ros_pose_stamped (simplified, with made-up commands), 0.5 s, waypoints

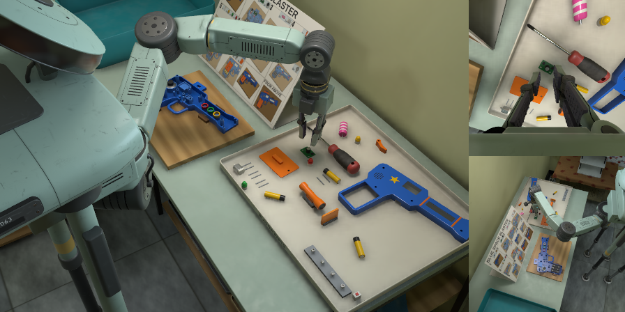R 714 -51 71, 0 0 -100, 39 -92 0, 24. Base. Camera -41 -734 1004, 43 56 -71, 78 -62 -3
pose: {position: {x: 0.7142, y: -0.0508, z: 0.0713}, orientation: {x: -0.980, y: -0.199, z: -0.001, w: 0.001}}
gripper: {position: 0.0238}
base: {forward: 0.0000, left: 0.0000, turn_left: 0.000}

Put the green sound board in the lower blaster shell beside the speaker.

pose: {position: {x: 0.7146, y: -0.0513, z: 0.0288}, orientation: {x: -0.981, y: -0.196, z: -0.003, w: -0.001}}
